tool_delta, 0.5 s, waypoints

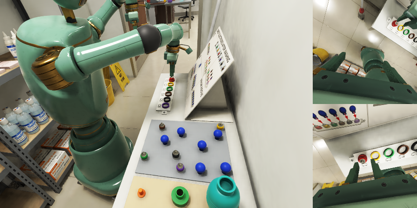R 43 422 829, -8 100 2, -21 0 -98, 35. L -137 240 972, 0 100 0, 10 0 -99, 110. Camera 489, -7 61 79, 99 11 0

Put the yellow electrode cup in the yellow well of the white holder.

R510562484504493531505 L500500500500500500500
